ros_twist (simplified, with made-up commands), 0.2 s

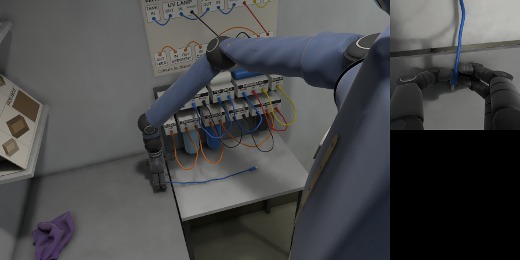R 836 -388 762, -3 4 -100, -50 87 5, 9, tips 0 -16 158, 15 14 160, -15 15 160. Base. Camera 152 473 1883, 38 -70 -61, -91 -41 -9

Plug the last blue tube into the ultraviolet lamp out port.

twist: {linear: {x: -0.001, y: 0.001, z: -0.002}, angular: {x: 0.00, y: 0.00, z: 0.00}}
gripper: {position: 0.010}
thumb: {thumb_x: 0.000, thumb_y: -0.008, thumb_z: 0.000}
index: {index_x: 0.000, index_y: -0.014, index_z: 0.000}
middle: {middle_x: 0.000, middle_y: 0.008, middle_z: 0.001}
cmd_vel: {linear: {x: 0.000, y: 0.000}, angular: {z: 0.00}}
